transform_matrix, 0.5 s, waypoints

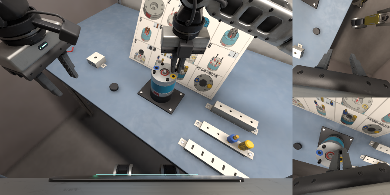R 413 -94 144, 1 0 -100, -4 -100 0, 8. L 313 199 195, 0 0 -100, -93 36 0, 50. Base. Head 0 57. Camera 110 0 441, 54 0 -84, 0 -100 0
right matrix: 0.999 -0.039 0.011 0.413 -0.039 -0.999 0.001 -0.094 0.010 -0.002 -1.000 0.144; gripper: 0.008
left matrix: -0.362 -0.932 -0.002 0.313 -0.932 0.362 -0.001 0.199 0.002 0.001 -1.000 0.195; gripper: 0.050
base: 0.000 0.000 0.000
head: 0.000 1.000

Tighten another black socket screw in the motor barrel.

right matrix: 0.986 -0.167 0.011 0.413 -0.167 -0.986 0.000 -0.094 0.011 -0.002 -1.000 0.144; gripper: 0.000
head: 0.000 0.998
